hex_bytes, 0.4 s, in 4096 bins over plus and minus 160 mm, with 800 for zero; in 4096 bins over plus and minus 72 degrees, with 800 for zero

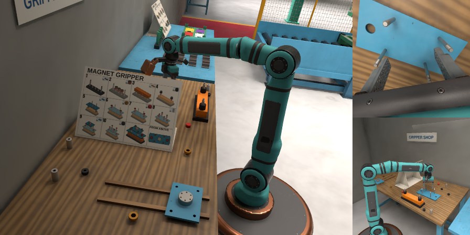R 29 656 1422, 0 100 0, 47 0 -88, 79. Base. Camera 745, 6 52 85, 99 -11 0

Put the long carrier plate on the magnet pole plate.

7FF8049BC80080080047F800800800
